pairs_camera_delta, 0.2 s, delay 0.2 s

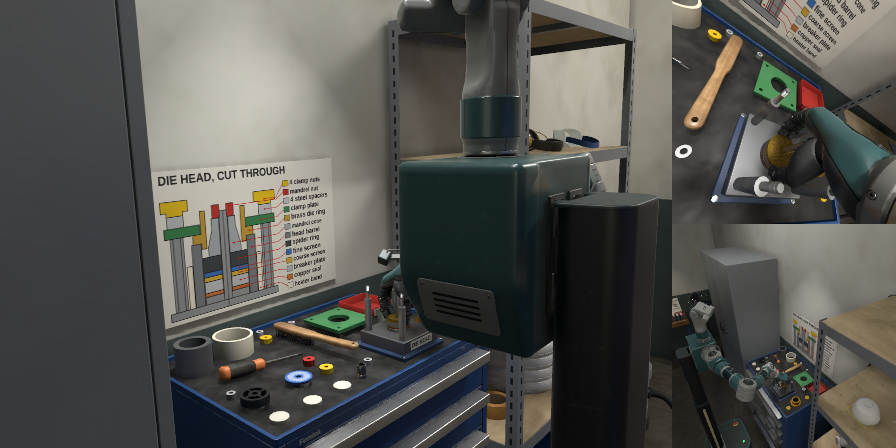R 143 214 1272, 5 98 17, -49 -12 86, 49, tips 15 14 124, 24 77 125, 6 79 125, -10 43 56, -22 42 51. Base. Camera 496, -4 -99 -16

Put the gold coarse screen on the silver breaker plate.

position x=+0 y=+3 z=+0 rotation rx=-0.2 ry=+0.1 rz=-0.1 grip=+8 thumb thumb_x=+0 thumb_y=-5 thumb_z=+0 index index_x=+0 index_y=+6 index_z=+0 middle middle_x=+0 middle_y=+5 middle_z=+0 ring ring_x=+0 ring_y=-1 ring_z=+0 little little_x=+0 little_y=+0 little_z=+0 | base forward=+0 left=+0 turn_left=+0.0
